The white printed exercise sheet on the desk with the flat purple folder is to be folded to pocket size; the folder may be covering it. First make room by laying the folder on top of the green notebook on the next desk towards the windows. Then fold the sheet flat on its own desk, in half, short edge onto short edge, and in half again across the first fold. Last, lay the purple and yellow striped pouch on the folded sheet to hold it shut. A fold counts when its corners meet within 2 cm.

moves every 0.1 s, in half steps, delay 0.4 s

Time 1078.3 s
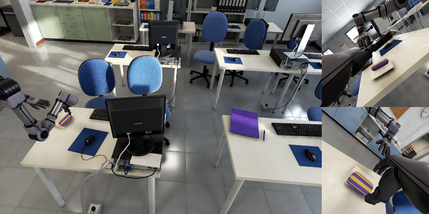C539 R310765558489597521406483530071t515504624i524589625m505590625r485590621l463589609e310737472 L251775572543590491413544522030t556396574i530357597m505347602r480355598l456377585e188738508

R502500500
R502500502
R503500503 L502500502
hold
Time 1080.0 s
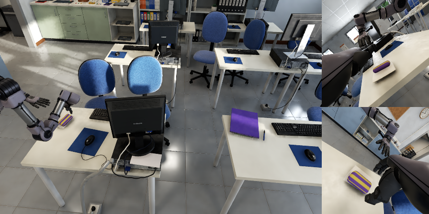C539 R312763558488597520406483530071t515504624i524589625m505590625r485590621l463589609e314736471 L251773572543590491413544522030t556396574i530357597m505347602r480355598l456377585e189738508

done
